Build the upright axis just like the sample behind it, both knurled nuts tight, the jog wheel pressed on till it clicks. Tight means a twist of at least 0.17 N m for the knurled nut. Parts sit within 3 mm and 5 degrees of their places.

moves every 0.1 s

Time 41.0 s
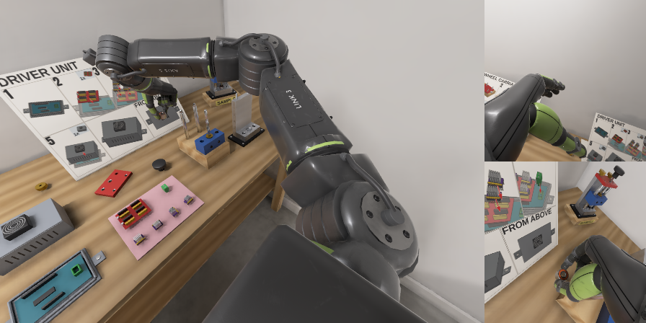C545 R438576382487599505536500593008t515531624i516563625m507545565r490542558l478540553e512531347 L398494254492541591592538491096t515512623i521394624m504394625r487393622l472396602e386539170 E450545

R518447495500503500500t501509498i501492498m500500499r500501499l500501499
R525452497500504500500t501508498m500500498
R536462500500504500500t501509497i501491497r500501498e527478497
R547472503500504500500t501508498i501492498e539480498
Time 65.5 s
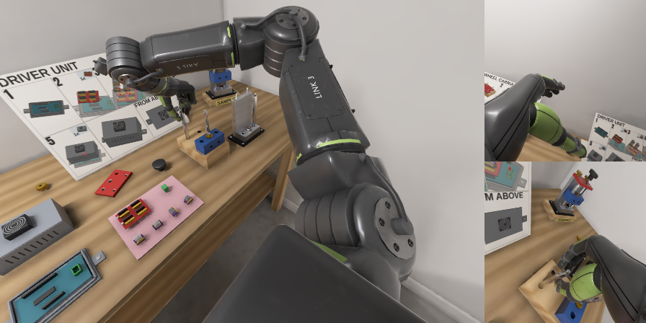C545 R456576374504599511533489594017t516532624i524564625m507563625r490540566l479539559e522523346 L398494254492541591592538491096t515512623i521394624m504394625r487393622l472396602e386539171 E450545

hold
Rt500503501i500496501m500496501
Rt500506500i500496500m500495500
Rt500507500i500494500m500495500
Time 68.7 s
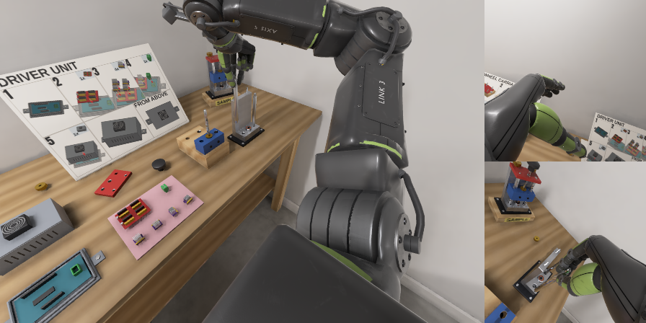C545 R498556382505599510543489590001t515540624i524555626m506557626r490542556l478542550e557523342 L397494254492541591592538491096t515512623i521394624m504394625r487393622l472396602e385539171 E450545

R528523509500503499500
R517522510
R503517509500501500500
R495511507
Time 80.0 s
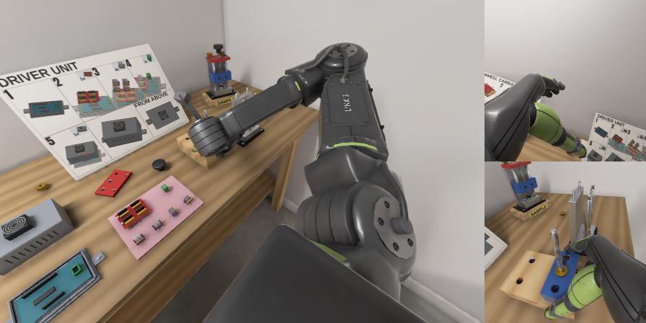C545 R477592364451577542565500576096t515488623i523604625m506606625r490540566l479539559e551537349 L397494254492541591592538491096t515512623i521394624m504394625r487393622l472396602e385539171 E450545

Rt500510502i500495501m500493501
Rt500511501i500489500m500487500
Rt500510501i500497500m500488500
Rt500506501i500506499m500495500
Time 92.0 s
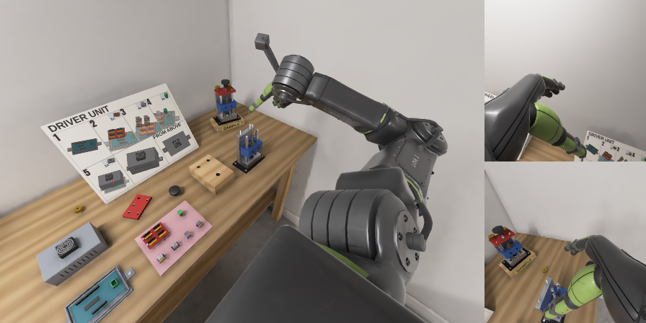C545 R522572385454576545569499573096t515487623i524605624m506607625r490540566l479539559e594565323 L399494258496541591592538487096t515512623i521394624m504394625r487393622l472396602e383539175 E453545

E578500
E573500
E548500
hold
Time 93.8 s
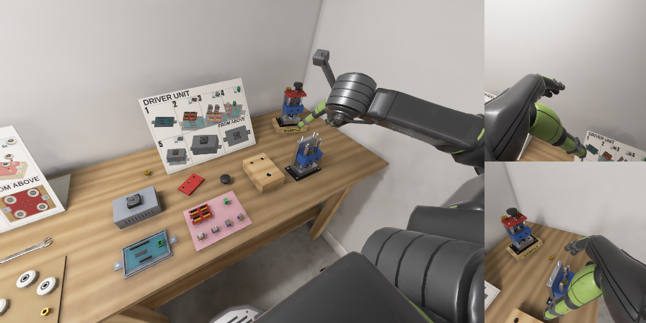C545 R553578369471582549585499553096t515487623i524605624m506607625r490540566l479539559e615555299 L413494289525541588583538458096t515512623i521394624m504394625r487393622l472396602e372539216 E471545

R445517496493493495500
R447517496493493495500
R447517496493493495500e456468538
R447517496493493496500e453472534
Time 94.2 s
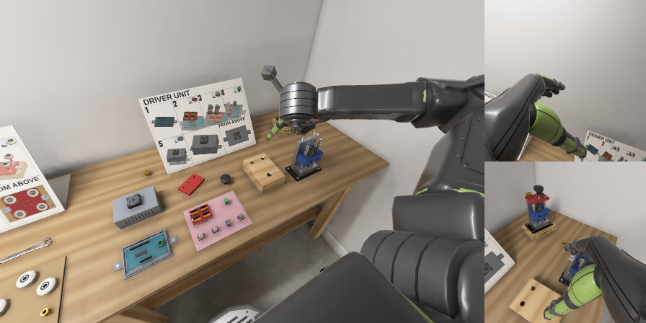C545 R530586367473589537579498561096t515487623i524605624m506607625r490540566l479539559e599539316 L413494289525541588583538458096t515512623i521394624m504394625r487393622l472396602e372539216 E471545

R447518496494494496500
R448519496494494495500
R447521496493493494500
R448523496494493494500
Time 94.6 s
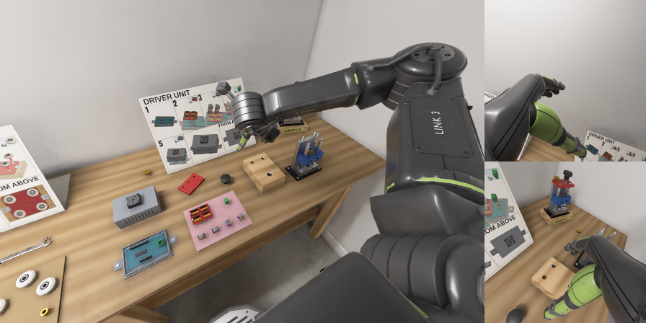C545 R508596366478594525573498569096t515487623i524605624m506607625r490540566l479539559e576532329 L413494289525541588583538458096t515512623i521394624m504394625r487393622l472396602e372539216 E471545

R450525496494493495500
R451526496494493495500e443505513
R452527497495493494500
R452528496495493494500
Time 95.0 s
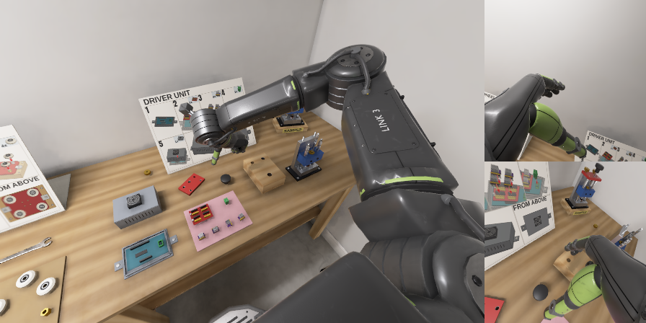C545 R487608365485598515565498576096t515487623i524605624m506607625r490540566l479539559e552535335 L414494289525541588583538458096t515512623i521394624m504394625r487393622l472396602e372539216 E471545

R452528496495494494500
R452527497495494494500
R451528497495493494500
R452528496495493494500
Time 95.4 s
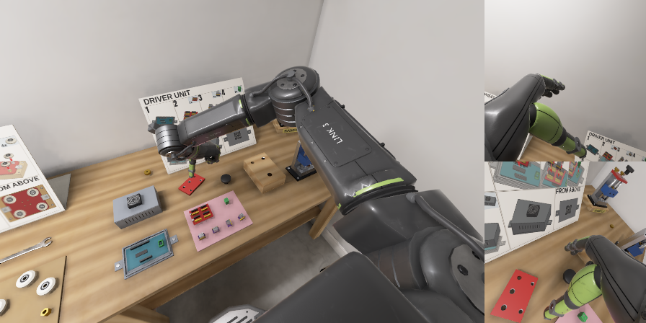C545 R466621363494600506558499582096t515487623i524605624m506607625r490540566l479539559e528543335 L414494289525541588583538458096t515512623i521394624m504394625r487393622l472396602e373539216 E471545

R453528496495494494500
R457526497495494495500
R474515498497496497500
R492504499
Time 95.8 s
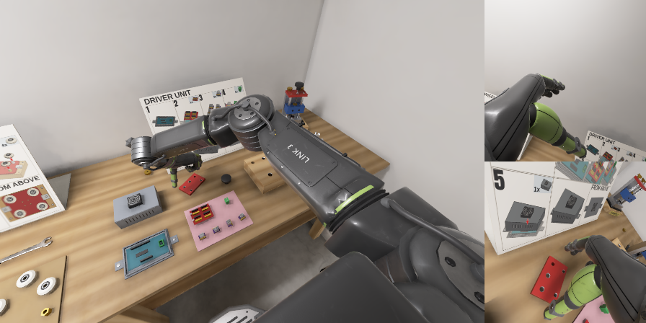C545 R451630362501600499552500585096t515487623i524605624m506607625r490540566l479539559e509554328 L414494289525541588583538458096t515512623i521394624m504394625r487393622l472396602e373538216 E471545

hold
hold
hold
hold
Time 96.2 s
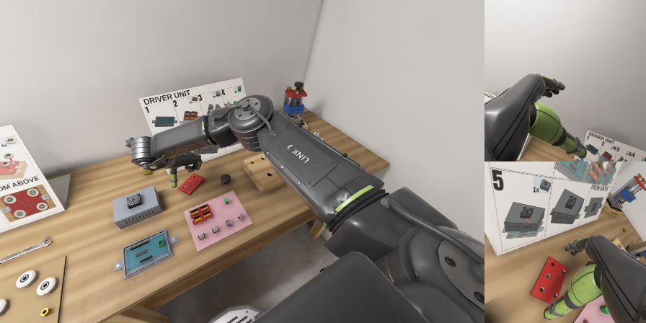C545 R451630362500600500552500585096t515487623i524605624m506607625r490540566l479539559e508554328 L414494289525541588583538458096t515512623i521394624m504394625r487393622l472396602e373538216 E471545

R502499500
hold
R503498501
hold
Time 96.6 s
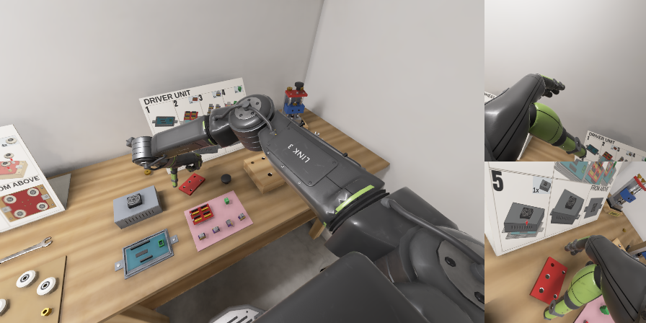C545 R452630363500600500552500585096t515487623i524605624m506607625r490540566l479539559e509554328 L414494289525541588583538458096t515512623i521394624m504394625r487393622l472396602e373538216 E471545

R502499500
hold
hold
R503509499501500500500
R505525498502500499500
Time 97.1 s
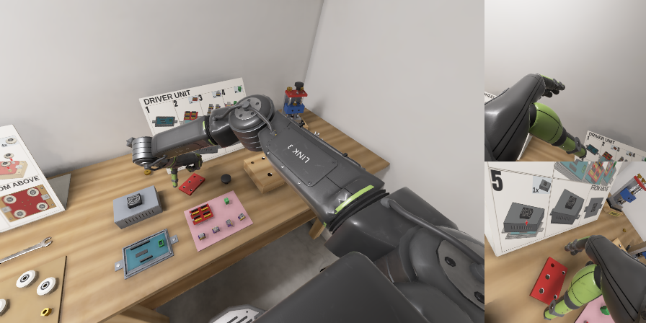C545 R452631363500600500552500585096t515487623i524605624m506607625r490540566l479539559e509554328 L414494289525541588583538458096t515512623i521394624m504394625r487393622l472396602e373539216 E471545

R506531498502500499500
R504526499
R502517500501499500500
R502512500
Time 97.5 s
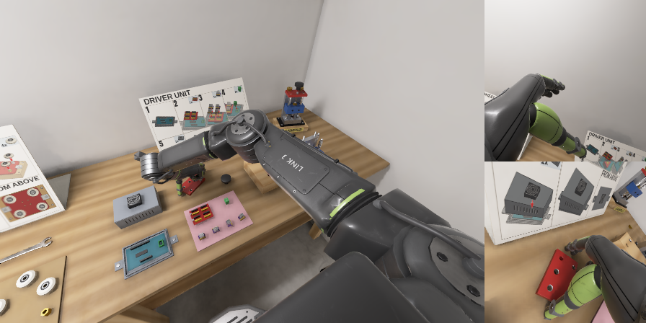C545 R453643362502600502552498586096t515487623i524605624m506607625r490540566l479539559e507561327 L414494289525541588583538458096t515512623i521394624m504394625r487393622l472396602e373538216 E471545

R502507500
hold
Rm501500500
Rt500502501
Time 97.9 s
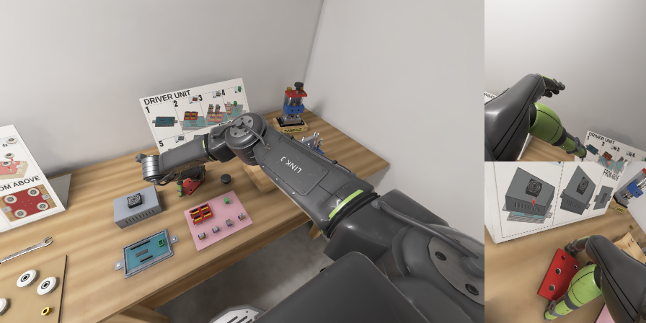C545 R453644363501600503552497586096t515487623i524605624m506606625r490540566l479539559e507562327 L414494289525541588583538458096t515512623i521394624m504394625r487393622l472396602e373539217 E471545

hold
hold
hold
R501501499t501505502i500499501m501498501
Rt500509502i500492501m500488501
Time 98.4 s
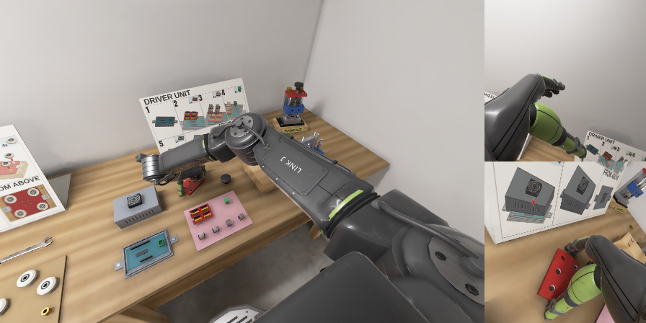C545 R453644363501600502552497585096t515487623i524606624m506606625r490540566l479539559e507562327 L414494289525541588583538458096t515512623i521394624m504394625r487393622l472396602e373539217 E471545

Rt500511502i500493501
Rt500508502m500496500
R502502498t501517504i500496501m500495501r500500498l500500498
Rt501529504i500491501m500490500r500500497
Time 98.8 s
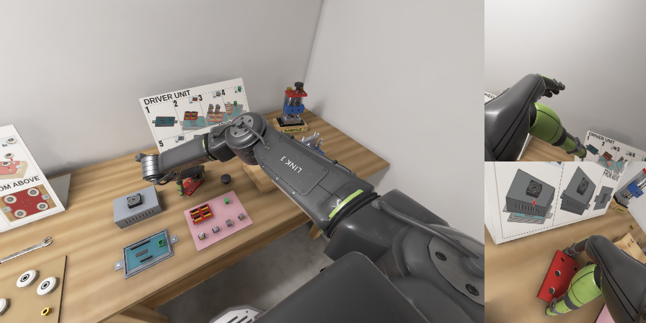C545 R453643363501600502552497586090t515492624i523596627m506599625r490540565l478539559e507562327 L414494289525541588583538458096t515512623i521394624m504394625r487393622l472396602e373539216 E471545

Rt501531503i499489501m500488500l501500497
R503500500i499487501m500489500r500500497
R503497500t501529502i499486501r500500497l501501498
R502493499i499487501r500500497l500500498
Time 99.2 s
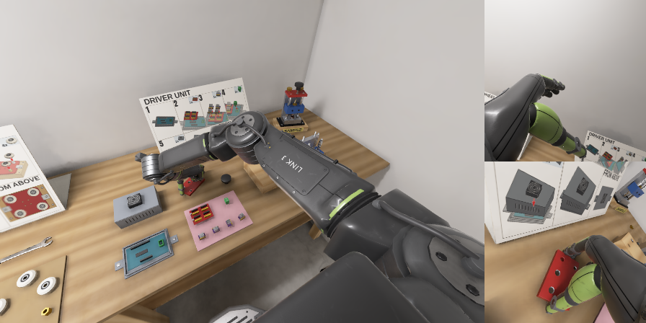C545 R453643363501600502552498586086t514495625i523596627m506595626r490540562l479540556e507562327 L414494289525541588583538458096t515512623i521394624m504394625r487393622l472396602e373539216 E471545

R502489499i499487500r500500497l500500498
R501483499
R501478499r500501497l500501498
R501473499
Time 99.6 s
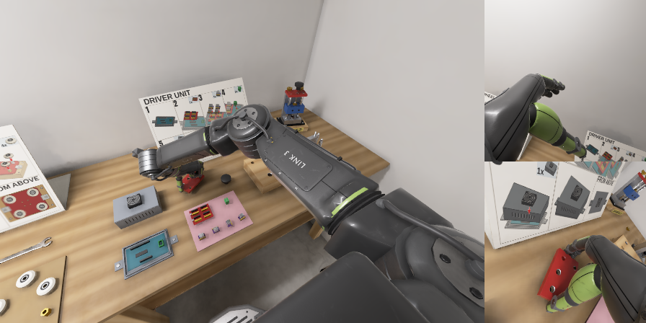C545 R453637363501600502552497586085t514496625i523596626m506596626r491540558l479540553e508558328 L414494289525541588583538458096t515512623i521394624m504394625r487393622l472396602e373538216 E471545

R502473500
R502479500t501527502m500488500r499501499l500501498
hold
hold
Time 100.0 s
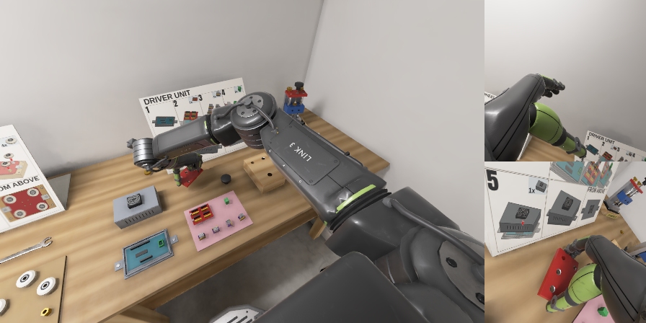C545 R453629362501600502552497586085t515496625i523596626m506597626r490541557l478542551e510553329 L414494289525541588583538458096t515512623i521394624m504394625r487393622l472396602e373538216 E471545

Ri500486502r500502499
hold
hold
hold
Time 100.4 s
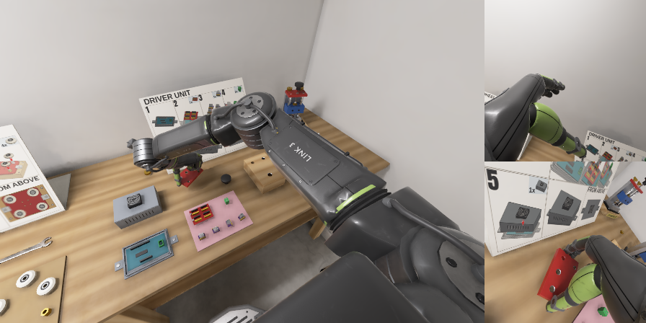C545 R453629362501600502552497586085t515496625i524596626m507597626r490543556l478542551e510553329 L414494289525541588583538458096t515512623i521394624m504394625r487393622l472396602e373538216 E471545

hold
R515489498500514500500
R529479497499527500500
R534474497499532500500
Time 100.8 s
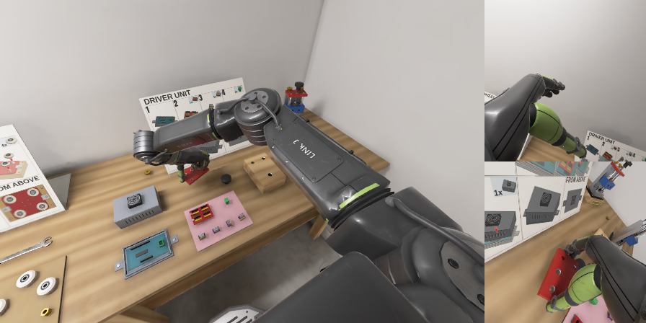C545 R461624362502600501571498570085t515496625i524596626m507597626r490543556l478542551e512551330 L414494289525541588583538458096t515512623i521394624m504394625r487393622l472396602e373538216 E471545

R535475497499533500500
R534476497499533500500
R534476497499533499500t501526502i499485502e513490504
R534475497498533499500e513484503
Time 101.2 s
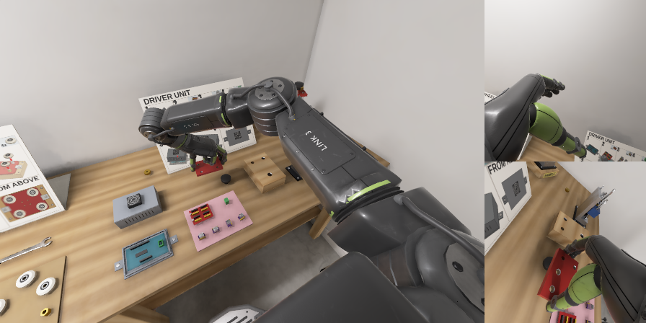C545 R474614360502600499596498529085t515496625i524596627m507597626r490543556l478542551e518547332 L414494289525541588583538458096t515512623i521394624m504394625r487393622l472396602e373538216 E471545

R534475497498533500500e516484504
R535474497499533500500e518481504
R535476497499532500500e518477502
R535475497499533500500e522479502
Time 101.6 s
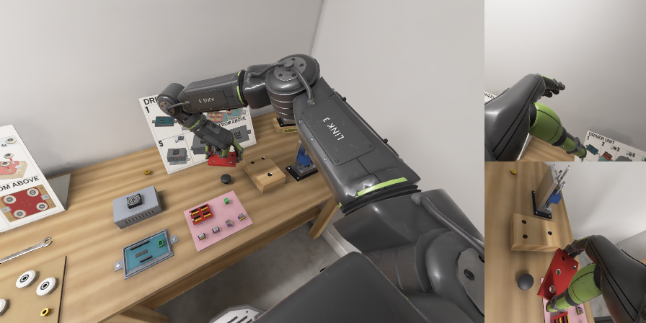C545 R488604359501600497598499482085t515496625i524596627m507597626r490543556l478542551e526538333 L414494289525541588583538458096t515512623i521394624m504394625r487393622l472396602e373538216 E471545

R535475497498533500500
R534475497498533500500
R534476498499533501500
R535477498499532501500
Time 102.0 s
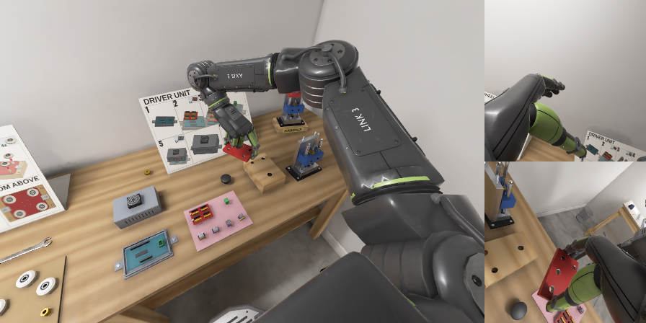C545 R502594358498600496578499438085t515496625i524596627m507597626r490543556l478542551e540533335 L414494289526541588583538458096t515512623i521394624m504394625r487393622l472396602e373539216 E471545

R535479499499532501500t502525502i499484501e536492500
R536482502499532501500e537494498
R536487506499532501500e536498497
R536493510499532501500
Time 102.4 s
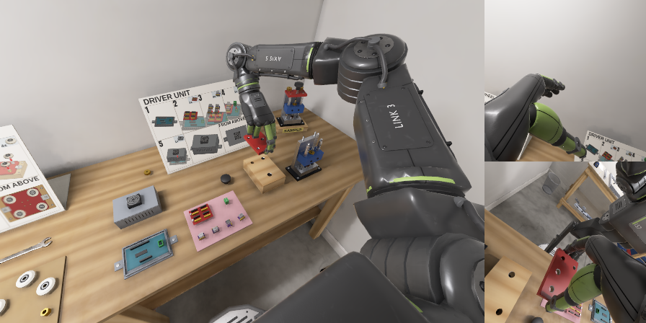C545 R517588360494600496541499409085t515496625i524596626m507596626r490543556l478542551e557531334 L414494289525541588583538458096t515512623i521394624m504394625r487393622l472396602e372539216 E471545

R537496513499532501500
R537498514500532501500
R537499515500532500500
R537499515500531501500
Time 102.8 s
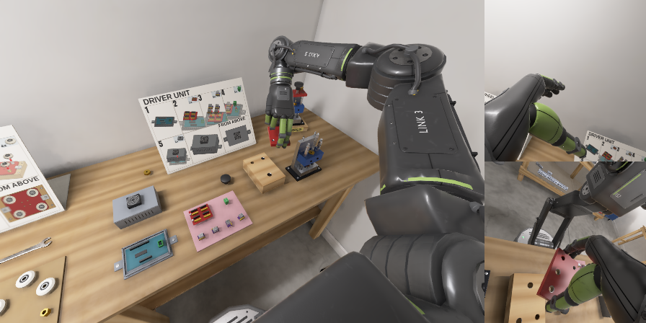C545 R532588366492600498493498400085t516496625i524596626m507596626r490543556l478542551e571533331 L414494289525541588583538458096t515512623i521394624m504394625r487393622l472396602e372539216 E471545

R537498515501531501500
R537498514501532501500
R536498514501532501500
R536499514501532501500
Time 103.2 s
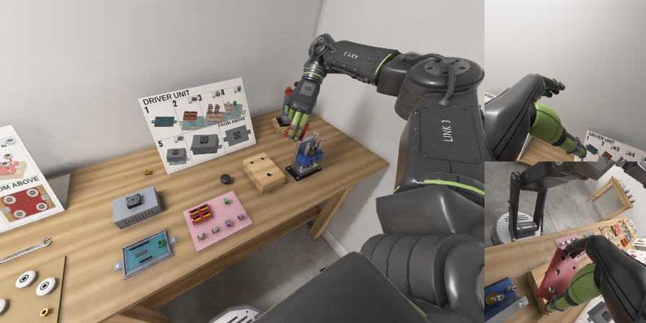C545 R548588373491600503448498415085t516496625i524596626m507596626r490543556l478542551e584537326 L414494289525541588583538458096t515512623i521394624m504394625r487393622l472396602e372539216 E471545

R536499514501532500500t500525502
R536499515501532500500
R533500514501530501500
R526507510501523501500
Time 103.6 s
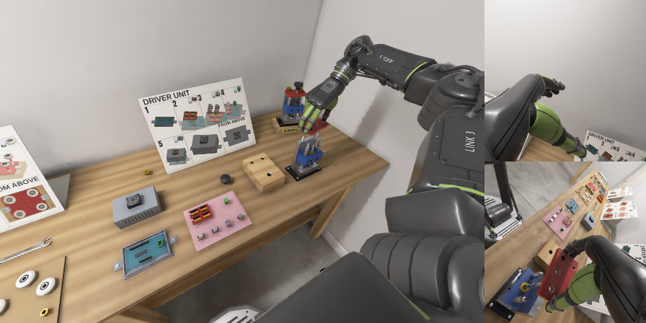C545 R563589380492599508416497446085t515496625i524596626m507596626r490543556l478542551e594540320 L414494289525541588583538458096t515512623i521394624m504394625r487393622l472396602e372539216 E471545

R516512506501515500500
R507510502501507499500
R501504499
R499500498500500500500
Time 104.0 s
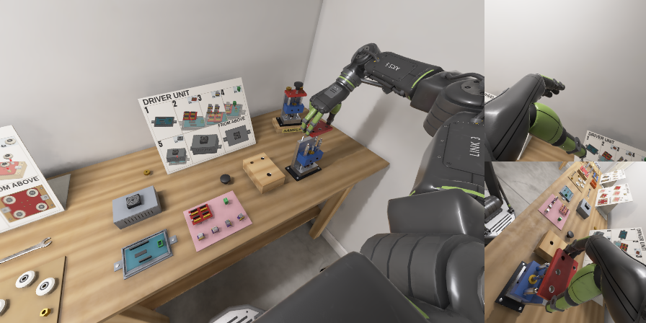C545 R566593381494599509411498455085t515496625i524596626m507596626r490543556l478542551e597542318 L413494289525541588583538458096t515512623i521394624m504394625r487393622l472396602e372539216 E471545

hold
hold
Rt500524502
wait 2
R499498498
